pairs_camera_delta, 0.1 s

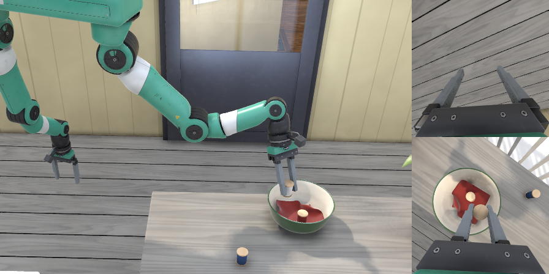R 244 153 1427, 19 96 19, -86 25 -44, 30. L -559 168 1956, -2 83 56, -95 -18 24, 80. Base. Camera 1644, 2 -83 -56

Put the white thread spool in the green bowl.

R: position x=+31 y=+16 z=+24 rotation rx=+0.0 ry=-0.2 rz=-1.4 grip=-29 | L: position x=+0 y=+0 z=+0 rotation rx=+0.0 ry=-0.1 rz=+0.1 | base forward=+0 left=+0 turn_left=+0.0
